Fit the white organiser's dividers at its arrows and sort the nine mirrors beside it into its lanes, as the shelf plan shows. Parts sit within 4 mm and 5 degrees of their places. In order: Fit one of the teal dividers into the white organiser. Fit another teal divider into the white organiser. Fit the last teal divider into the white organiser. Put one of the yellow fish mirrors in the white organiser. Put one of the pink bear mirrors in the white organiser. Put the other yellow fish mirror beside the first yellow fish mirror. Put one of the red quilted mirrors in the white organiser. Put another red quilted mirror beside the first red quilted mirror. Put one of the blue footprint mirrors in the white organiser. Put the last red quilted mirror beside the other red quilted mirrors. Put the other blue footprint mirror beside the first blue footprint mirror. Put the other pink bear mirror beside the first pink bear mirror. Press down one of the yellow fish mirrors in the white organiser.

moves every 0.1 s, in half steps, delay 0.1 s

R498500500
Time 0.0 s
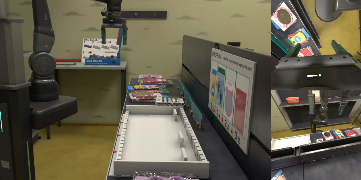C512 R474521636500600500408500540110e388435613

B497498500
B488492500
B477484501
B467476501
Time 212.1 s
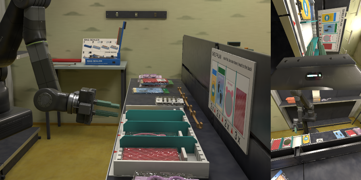C512 R489565491599516499516401500017e416469519

R509490607500498500500
R507494607500498502500
R507496605
R509496605
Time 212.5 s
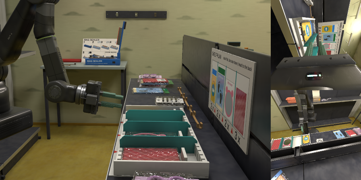C512 R491564513599517500517401500020e419465537

R513494605500498502500
R515492605500498504500
R515494603500498504500
R519496604500498506500
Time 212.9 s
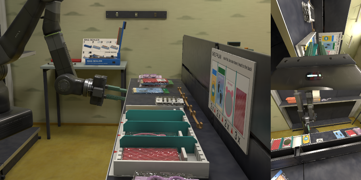C512 R494563536598519501519402500020e419463555

R519498604499500508500
R515498605499500510500
R515500603499498510500
R517502601501498508500
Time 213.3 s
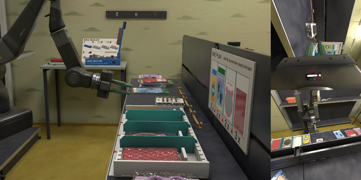C512 R498563559597525501525403501020e414460571

R519504600501498508500
R519504602499498510500
R519500600499498510500
R519500598499498510500
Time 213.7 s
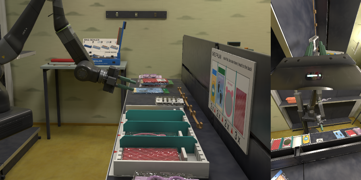C512 R502564581595531502531405501020e410459583

R521498598499498510500
R521496600501498510500
R519498602501498508500
R521502604499498508500
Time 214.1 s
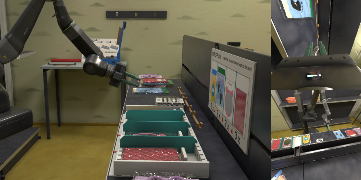C512 R507564602593537503537407501020e408460590

R525510600499498510500
R530516594501496512500
R532522584501496512500
R531524572499498510500
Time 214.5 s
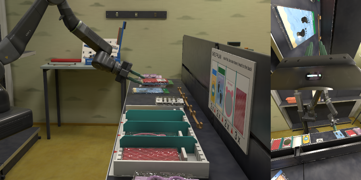C512 R513567624590544504544410502020e411465597

R523526548499498508500
R512524527
R503518508
R498512500
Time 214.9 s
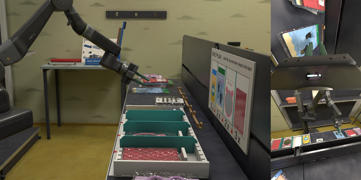C512 R518573634587549504548413503020e415471600

R496506496
R496502496
hold
hold
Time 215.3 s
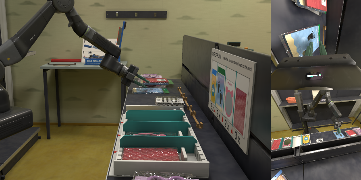C512 R518574634587548505548413503020e415471601

hold
hold
R496498498
R496498496
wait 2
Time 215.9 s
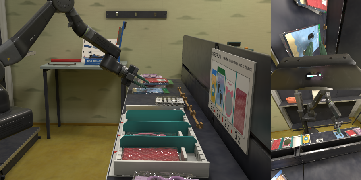C512 R518574633587549505548413503020e415471600

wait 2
R496500498
R496502498
R498504498
R498504498
R498504496
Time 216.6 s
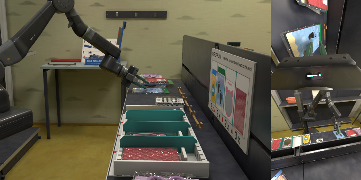C512 R517575633587549505548413503020e416472601

R498504496
R500504498
R498502500
R498498500500500500503
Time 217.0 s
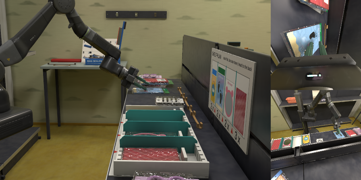C512 R518576633587548505548412503020e416472601

R496498500500500500503
hold
hold
hold
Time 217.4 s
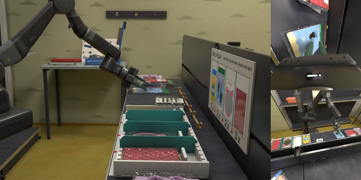C512 R518576633588548505548412503022e416472601

hold
R498500500500500502500
hold
hold
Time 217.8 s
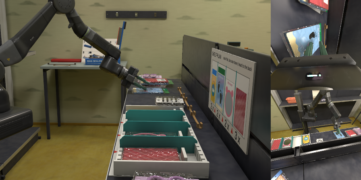C512 R518576633587549505549413503022e416472601

hold
R496500498
R490500497
R484500499
R480500499
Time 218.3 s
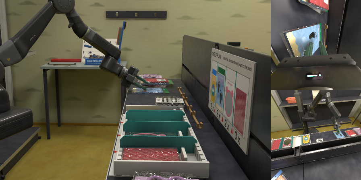C512 R517576633587549505549413503022e415472601

R480500499
R480500499
R480500499
R478500497
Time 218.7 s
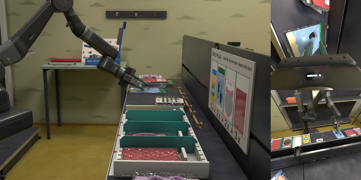C512 R513576633587549505549413503022e414470601

R478500497
R480500499
R480500499
R478500499
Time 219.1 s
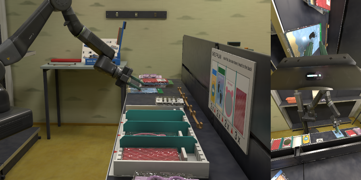C512 R509576632587549505549413503022e412469602

R478500499
R480500497
R482500497
R482500497
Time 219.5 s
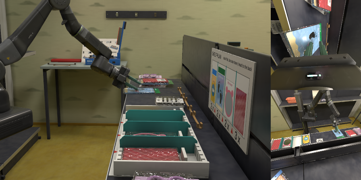C512 R505576632587549505549413503022e410468603

R484500497
hold
hold
hold
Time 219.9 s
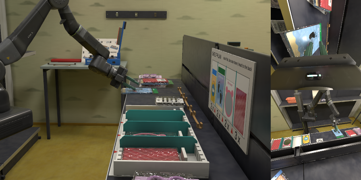C512 R503576632587549505549413503022e409467603

R498494500
R496490500
R484486499500500494500
R470488498501500486500
R456490499501502480500
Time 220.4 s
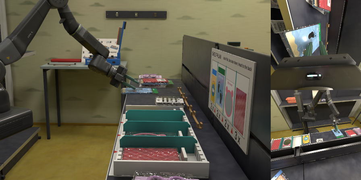C512 R501574632589546505546411503023e407466604

R448494498502502476500
R442496498502500474500
R440498498502500474500
R442498496500502474500
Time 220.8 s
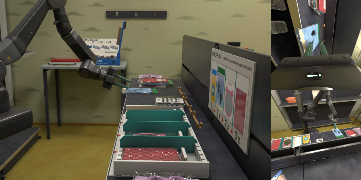C512 R490573632595530505530405501023e403468612

R446500496500502474500
R462510495502500476500
R478520497501500478500
R492528497501500480500
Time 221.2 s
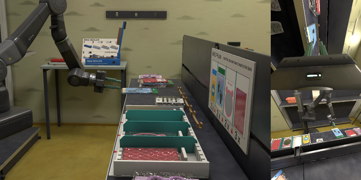C512 R481575631599513505513401500023e403477622

R498530500501500484500
R500526498501502488500
R498518498501502490500
R496510498
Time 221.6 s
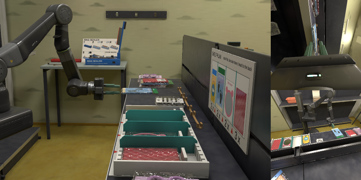C512 R481581631600502505502400499023e407487628

hold
hold
R500498498
R502498498
R506498498
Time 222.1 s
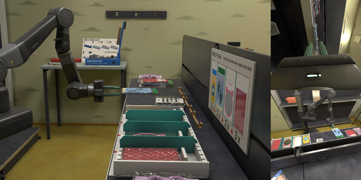C512 R481582631600501505501400499023e408488628

R508498499498500498500
R508498501
R508498503
R508496503500498500500
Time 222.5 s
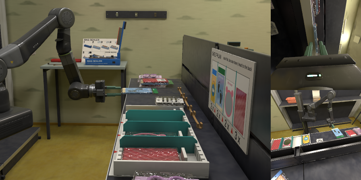C512 R483582631600500504500400500023e409489628

R508496501
R508498501
R508500501
R508500499
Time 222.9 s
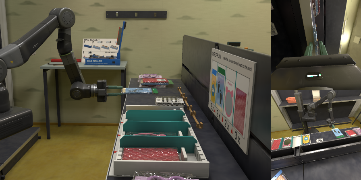C512 R485582632600500505500400500023e410489627

R508498499
R508498499
R508498501
R508498501
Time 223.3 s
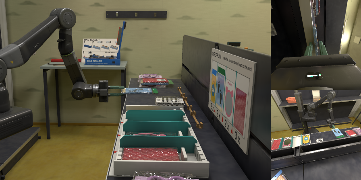C512 R487582632600500505500400500023e411489626

R506496500
R504496500
R502496500
hold
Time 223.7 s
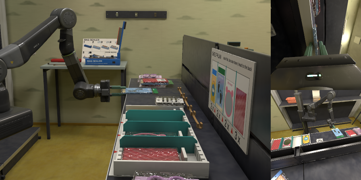C512 R489582632600500505500400500023e412489626

hold
hold
R498498498500500500495
hold
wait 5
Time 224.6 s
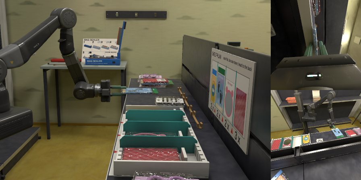C512 R489582632600500505500400500021e412489625

R498498500500500498495
hold
R496498500500500500496
hold
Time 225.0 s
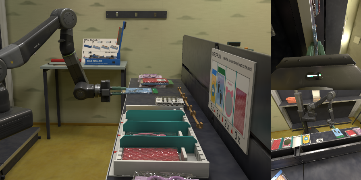C512 R489582632600500505500400500008e412489626

R498498498500500500497
hold
hold
hold
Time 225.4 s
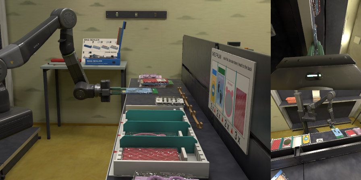C512 R489582632600500505500400500008e412489626

hold
R496490500
R496480500
R496470502
R494462500
R494454498
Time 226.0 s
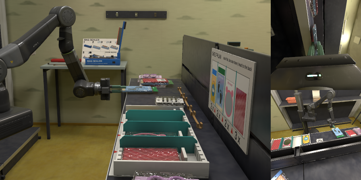C512 R489577632600500505500400500008e409484624

R497452492
R500456476
R501464458
R506472434500502498500
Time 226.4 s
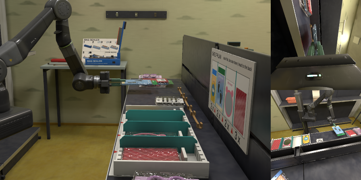C512 R489568629600501505501400500008e407476617

R510476416
R508478404500504498500
R503478402
R499484402
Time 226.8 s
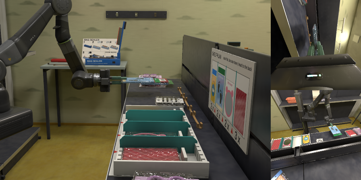C512 R491563610600500503500400500008e411471606

R499490400502502500500
R499494400
R499496400500502498500
R497500402
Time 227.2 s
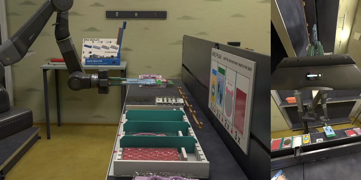C512 R491562589600501503501400500008e418470594

R496500404500502498500
R494496403
R493496401500504500500
R493494401
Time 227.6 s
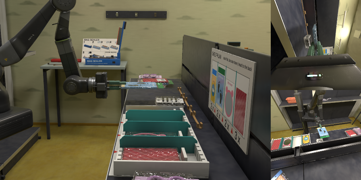C512 R491562568600500502500400500008e424470578

R494494405
R498498404500502498500
R500498404
R500500404
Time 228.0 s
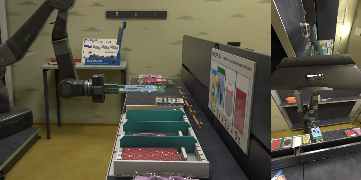C512 R491562547600500500500400500008e427471560

R496500404500502500500
R497498402
R495496399500502498500
R495498401
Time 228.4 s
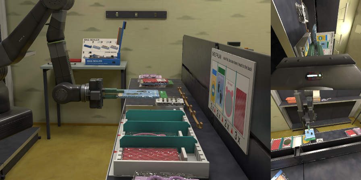C512 R491562525600500500500400500008e426471540

R494500403500502500500
R498500408
R500500412
R501506424500502498500
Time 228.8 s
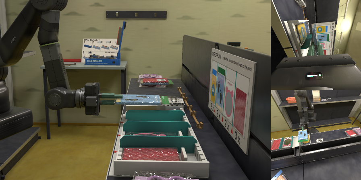C512 R491562504600500499500400499008e422473524

R498512436
R497516450
R497514462
R498512476
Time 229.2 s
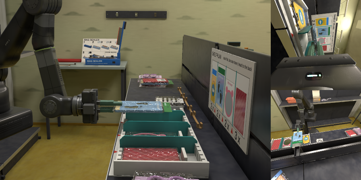C512 R491565491600500498500400499008e421478514

R499508484
R499504492
hold
hold
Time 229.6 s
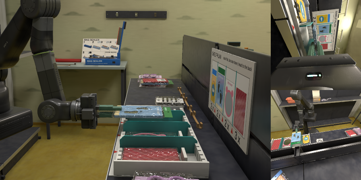C512 R491567487600500498500400499008e421479512

hold
hold
R500498504
R502498506
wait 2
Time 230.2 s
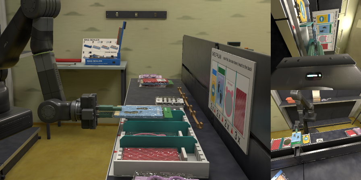C512 R491567488600500498500400499008e421479512

hold
R500502502498500502500
R500508502500500504500
R500514502500498506500
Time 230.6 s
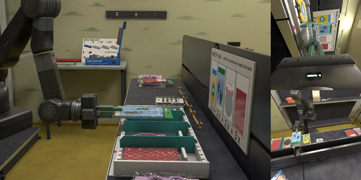C512 R491568488600501498501400500008e421479512

R500520502499498508500
R498524500499500510500
R498524500499500510500
R498518500500500506500
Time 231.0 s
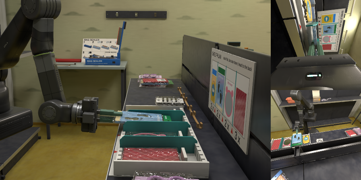C512 R491573487600509499509400500008e422480511

R498512502500500504500
hold
hold
hold
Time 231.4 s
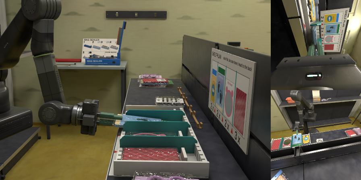C512 R491575487599511499511401500008e422481511

R500500502
R500502502
R500502502
R498502502
R498504502
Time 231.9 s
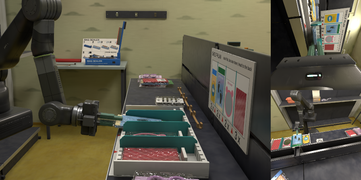C512 R491576487599511499511401500008e422481511

R498506504
R500504504
R498504504
R498504502
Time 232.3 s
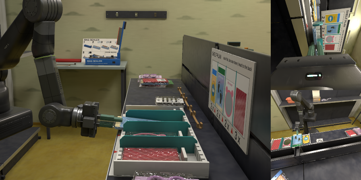C512 R491577488599510499510401500008e423483510

R500498502
hold
R498498502
R498498502
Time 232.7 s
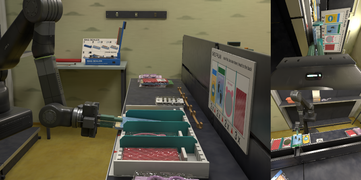C512 R491577488599510499510401500008e423483510

hold
hold
R498498502500500500507
hold
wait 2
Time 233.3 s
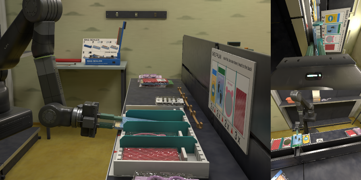C512 R491577487599511499511401500015e423482510

hold
hold
R492498503
R484498503
R478496503
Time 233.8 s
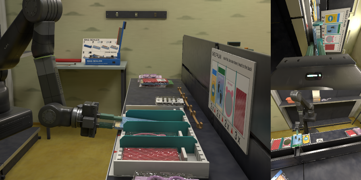C512 R490577488599511499511401500015e422482510

R476494502
R474496502
R474496502
R482492501500500502500
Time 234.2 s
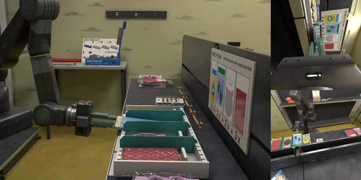C512 R485576488599511499511401500015e420481508

R490486501
R496484502500500502500
R500488502
R500492502
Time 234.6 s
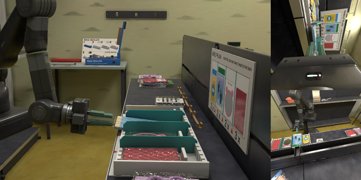C512 R483574487599512499512401500015e418478509

hold
hold
hold
R502498502
R506498502
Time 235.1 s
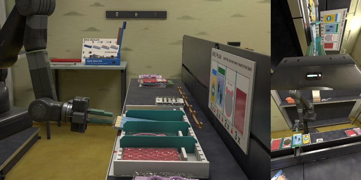C512 R483573487599512499512401500015e418477509

R508500503
R510500503
R510498503
R510498503
